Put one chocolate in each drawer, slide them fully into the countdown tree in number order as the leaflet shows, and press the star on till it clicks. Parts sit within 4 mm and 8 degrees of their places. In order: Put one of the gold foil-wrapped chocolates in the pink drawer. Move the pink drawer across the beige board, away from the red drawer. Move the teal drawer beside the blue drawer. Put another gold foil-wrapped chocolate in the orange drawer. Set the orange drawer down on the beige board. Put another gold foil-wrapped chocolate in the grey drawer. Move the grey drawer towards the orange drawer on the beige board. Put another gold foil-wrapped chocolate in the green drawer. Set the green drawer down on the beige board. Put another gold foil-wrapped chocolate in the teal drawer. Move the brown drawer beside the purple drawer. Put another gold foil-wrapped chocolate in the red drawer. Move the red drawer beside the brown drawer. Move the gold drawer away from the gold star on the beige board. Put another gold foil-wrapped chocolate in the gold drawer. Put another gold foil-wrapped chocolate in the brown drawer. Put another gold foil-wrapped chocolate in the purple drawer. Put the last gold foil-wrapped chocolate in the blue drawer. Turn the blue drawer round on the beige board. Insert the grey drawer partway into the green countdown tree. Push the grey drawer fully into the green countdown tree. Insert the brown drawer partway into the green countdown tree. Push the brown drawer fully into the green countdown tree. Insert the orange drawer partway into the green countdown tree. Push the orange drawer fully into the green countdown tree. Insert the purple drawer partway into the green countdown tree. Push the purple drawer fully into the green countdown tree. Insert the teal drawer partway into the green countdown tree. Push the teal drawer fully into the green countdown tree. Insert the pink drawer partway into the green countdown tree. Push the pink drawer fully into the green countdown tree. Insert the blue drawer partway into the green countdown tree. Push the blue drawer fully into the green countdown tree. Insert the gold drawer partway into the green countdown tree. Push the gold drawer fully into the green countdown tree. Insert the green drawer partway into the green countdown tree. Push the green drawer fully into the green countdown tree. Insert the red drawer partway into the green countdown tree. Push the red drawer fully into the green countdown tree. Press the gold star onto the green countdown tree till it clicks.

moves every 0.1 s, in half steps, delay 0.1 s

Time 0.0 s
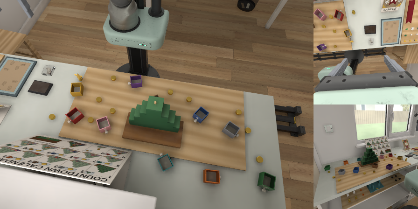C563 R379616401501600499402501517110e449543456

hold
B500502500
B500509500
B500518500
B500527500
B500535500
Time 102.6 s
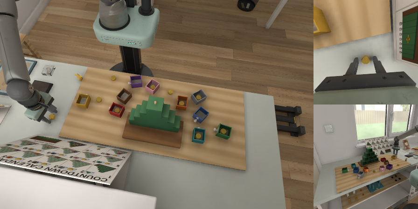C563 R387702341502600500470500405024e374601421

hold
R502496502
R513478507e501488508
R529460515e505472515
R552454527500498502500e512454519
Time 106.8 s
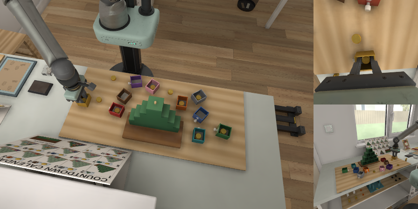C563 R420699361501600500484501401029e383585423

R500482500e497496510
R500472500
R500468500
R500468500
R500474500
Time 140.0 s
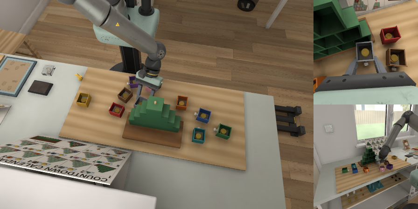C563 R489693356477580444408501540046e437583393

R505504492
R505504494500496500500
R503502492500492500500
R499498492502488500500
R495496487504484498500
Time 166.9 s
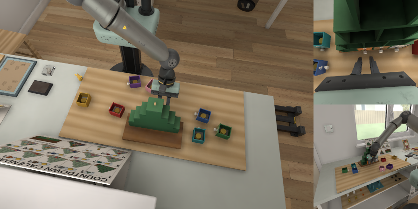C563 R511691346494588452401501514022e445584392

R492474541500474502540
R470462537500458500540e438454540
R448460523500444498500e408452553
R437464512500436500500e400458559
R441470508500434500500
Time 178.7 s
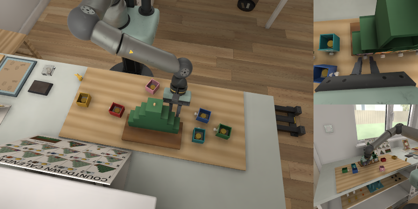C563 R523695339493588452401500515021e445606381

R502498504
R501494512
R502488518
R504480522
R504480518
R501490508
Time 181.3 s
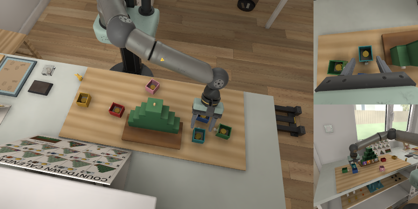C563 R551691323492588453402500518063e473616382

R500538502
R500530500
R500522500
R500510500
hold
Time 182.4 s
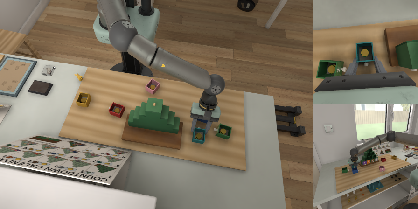C563 R551698323492588453402500518046e474620382

R498474504
R493450509
R485428527498502500500
R473424546498504500500e459438506
R464434565498504500500e451438507
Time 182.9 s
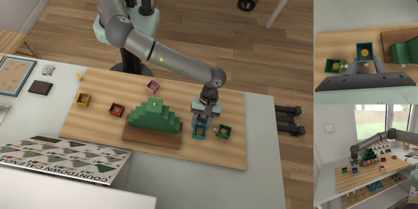C563 R548686328491587452402501519046e468610382

R456450576496506502500e453438511
R452464582494508501500e456444514
R447474585494510501500e460448516
R440482583496510504500e460452518
R430490576496510504500e458456518
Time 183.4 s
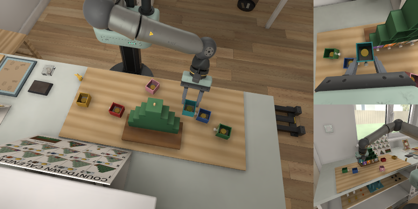C563 R537675347488585448403502524046e458597385

R418500560494512501500e450462517
R407510545494512501500e444470515
R403520523496510504500e441482510
R401528500496508504500e439492508
R407528487496508502500e441496508
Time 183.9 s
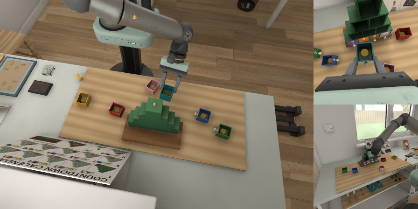C563 R514676361482581445406501533046e444587390

R420524480496508502500e447498507
R444518476
R466512477500502502500
R483506484
hold
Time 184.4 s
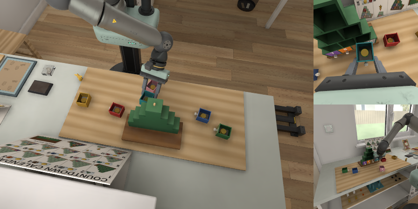C563 R495682355477579443408501538046e431587391

hold
hold
R499500494
R499502490
R499504490
R499504490
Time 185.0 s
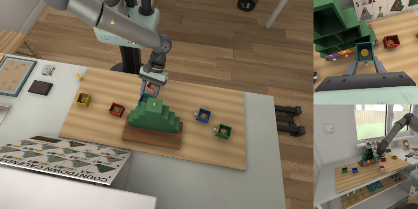C563 R494682354477579443408501538046e431587391

R501504490
R503506492
R505504492500498500500
R503500492500494500500
R499498492502488498500
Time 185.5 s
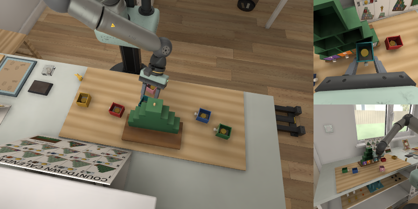C563 R495683351478579443407500537046e431588391

R495496489504484496500
R491494485508480497500e459500512
R489494485512480497500
R490494483512482497500
R490494481512484497500
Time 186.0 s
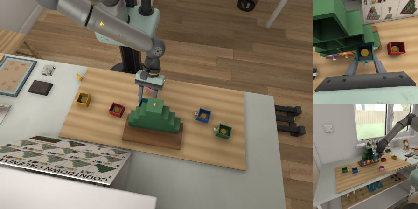C563 R493682348488584447402500522046e421588394

R492494481510490497500
R494498481506494499500
R496500483504498498500
R495500485
hold
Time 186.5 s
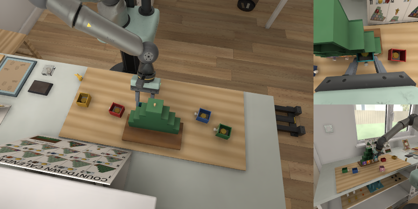C563 R491681343494588453401501515046e417589394

hold
hold
R500500500500500502508
hold
hold
hold
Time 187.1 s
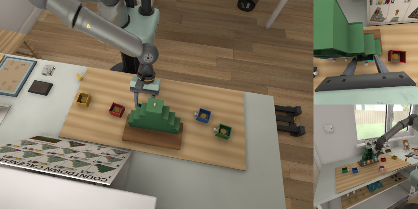C563 R491681343493588453401500515054e417589394

R501504506
R502510518
R504512524e500504498
R505512527e500506496
R504508518
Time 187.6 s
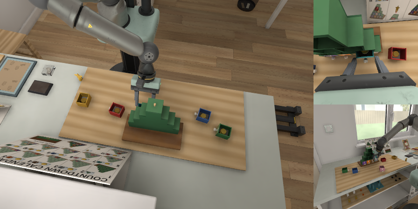C563 R492683346493588452401500515054e417589394

hold
hold
hold
R500500500500502498460
R500500500500502498460
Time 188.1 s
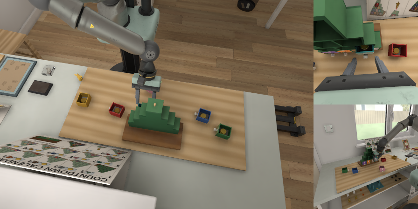C563 R492684349493588452401501515052e418590394

R500500500500500500473
hold
R500500498
R499500492
R497500486
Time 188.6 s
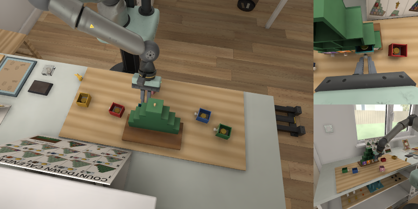C563 R492684348493588453401501516012e418590394

R498500484
R497500486
R497500488
R497500490
R499500492
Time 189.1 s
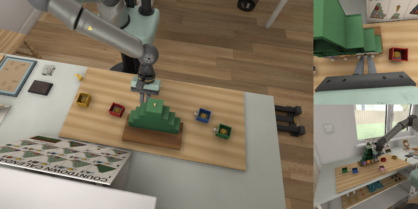C563 R491684344493588453401501516012e417590393

hold
hold
R500500498498500500510
hold
R500500498
hold
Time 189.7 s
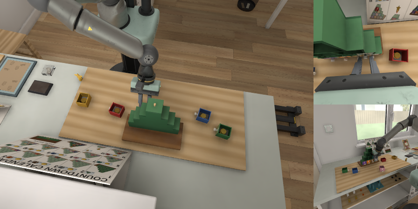C563 R491684343493588452401501516022e417590393

R502498504
R501494510
R502486516
R504478520
R502480518
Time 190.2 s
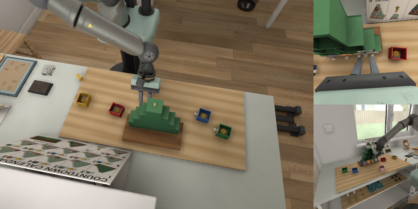C563 R492682346493587452401501516022e417589394

hold
hold
hold
R509502529500502500540e506500499
R520506562500506500540e520494496
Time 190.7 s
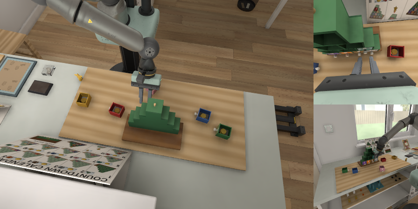C563 R493680350493588452401501516026e418587396

R528514587500524500537e550494487
R532522602502542500500e577500477
R534520606502548500500e587504478
R529516597500546500500e584506482
R519518572500532502500e566510484
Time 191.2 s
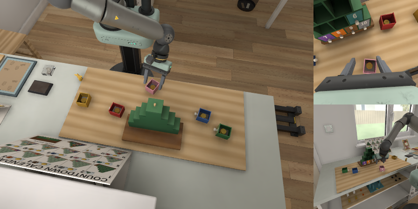C563 R500684374479588457411501546063e432586392

R512522545502518502500
R506514523502508500500
hold
R500500500
hold
R500504500
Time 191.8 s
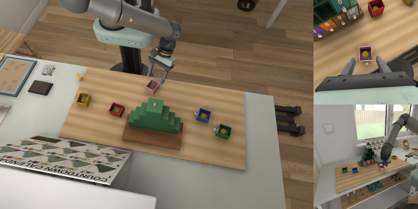C563 R502688383473588460417501556063e443588389

R500516500
R500530500
R500536502
R500538502
R500530500e505526486
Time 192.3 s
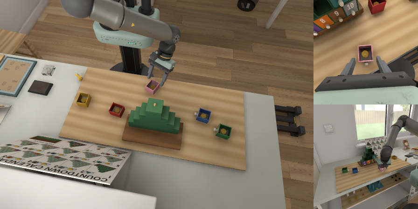C563 R502694383473588460417500556063e445593387

R500520500
R500510500
hold
hold
hold
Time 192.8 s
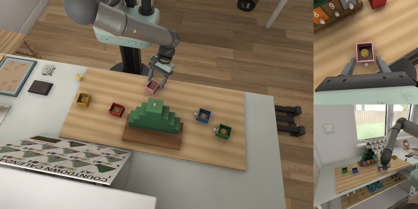C563 R502698383473588460417501556063e446595385

R500500500500500500481
hold
hold
hold
R503486494
R506464480
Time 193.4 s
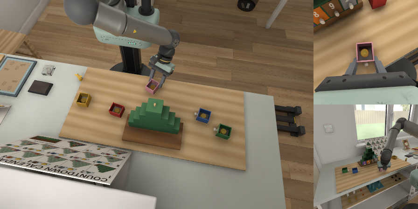C563 R502698383473588460417501556046e446595385

R510450455498498500500
R515448425496494504500e487478513
R519452407489486507500e495486508
R521460404483476508500e505488507
R516472417481474508500e506492505
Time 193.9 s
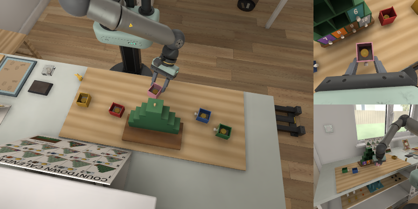C563 R506685365474584453413501550046e443589389

R508484436485482507500
R504492462492490503500
R502496484
hold
hold
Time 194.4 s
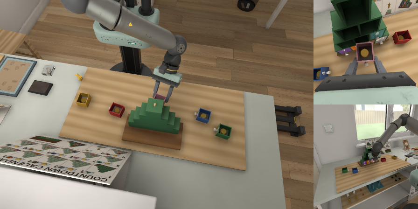C563 R508681353477579443408501539046e444588389

hold
hold
R499502494502500500500
R497502488
R497504486
R499504490
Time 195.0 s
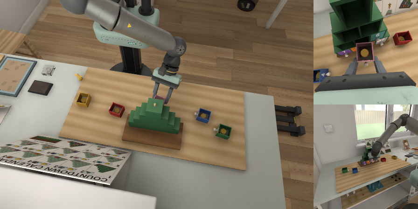C563 R507682351477579444408501539046e443588389

R503504492
R505504492
R505502492500496500500
R503500492502494498500
R497498492502488498500
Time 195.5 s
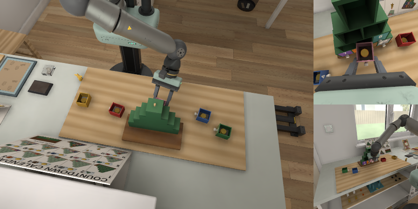C563 R508683349478580444407500537046e444590388

R495498487504484498500
R491496485508480497500e457500504
R490494483513480495500e451502505
R490494483515482495500e457502506
R492494483512484497500e466506503
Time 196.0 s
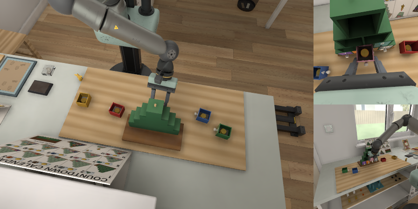C563 R506682346489584448403501522046e435589390

R492496481510490499500
R492498481508494499500
R495500485
R497500486
hold
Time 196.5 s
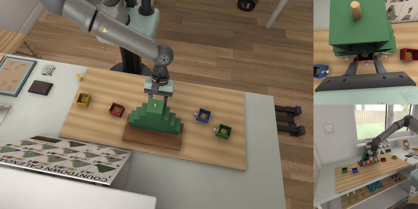C563 R505681341494588453401501515046e429591390

hold
R498500500
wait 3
R500500500500500500508
hold
hold
